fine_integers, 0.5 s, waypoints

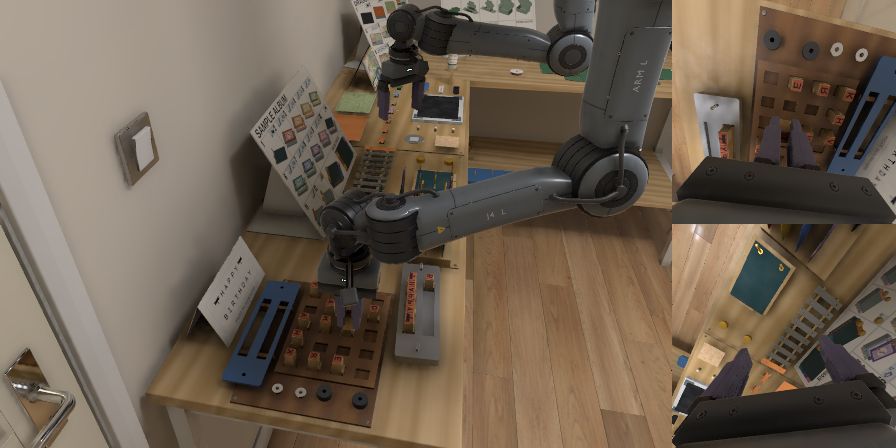R 341 -272 210, 0 0 -100, 71 71 0, 94. L 357 334 85, 0 0 -100, 100 0 0, 15. Base. Camera 238 953 735, 18 -79 -58, -98 -20 -2
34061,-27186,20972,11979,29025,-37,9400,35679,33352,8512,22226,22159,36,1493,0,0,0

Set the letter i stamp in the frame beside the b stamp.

34045,-27209,20983,11977,29025,-39,9400,23595,19028,8409,21788,22596,40,0,-7,3,0
